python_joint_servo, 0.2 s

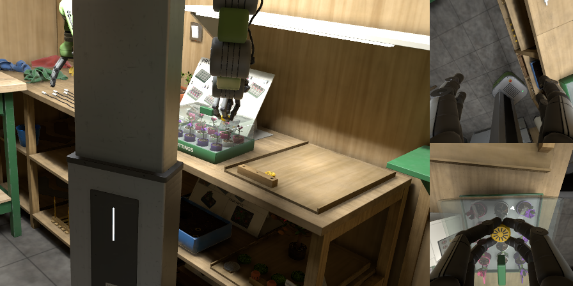R joints -16 -10 55 63 129 137 -15, 482 -77 980, 0 1 -100, -94 35 0, 1, tips 20 -7 144, 18 10 145, -18 12 145, -18 -15 146. L joints 46 -29 81 63 114 155 -163, 333 462 1058, 0 0 -100, 64 -77 0, 126, tips 18 74 147, 18 -74 147, -18 -74 147, -18 74 147. Torso joints 847. Base. Camera -1145 -559 1473, 90 29 -33, 33 -94 8
right.servo_j([-0.283, -0.179, 0.961, 1.096, 2.249, 2.385, -0.259])
right.gripper.move(0.001)
right.move_thumb(0.020, -0.007, 0.144)
right.move_index(0.018, 0.010, 0.145)
right.move_middle(-0.018, 0.012, 0.145)
right.move_ring(-0.018, -0.015, 0.146)
left.servo_j([0.808, -0.510, 1.421, 1.105, 1.983, 2.712, -2.841])
left.gripper.move(0.126)
left.move_thumb(0.018, 0.074, 0.147)
left.move_index(0.018, -0.074, 0.147)
left.move_middle(-0.018, -0.074, 0.147)
left.move_ring(-0.018, 0.074, 0.147)
torso.move(0.847)
base.move(0.000, 0.000, 0.000)

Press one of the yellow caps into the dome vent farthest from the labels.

right.servo_j([-0.282, -0.168, 0.948, 1.088, 2.251, 2.378, -0.254])
right.gripper.move(0.000)
right.move_thumb(0.019, 0.004, 0.138)
right.move_index(0.018, -0.012, 0.134)
right.move_middle(-0.018, -0.010, 0.134)
right.move_ring(-0.018, 0.009, 0.135)
left.servo_j([0.807, -0.511, 1.422, 1.106, 1.982, 2.712, -2.840])
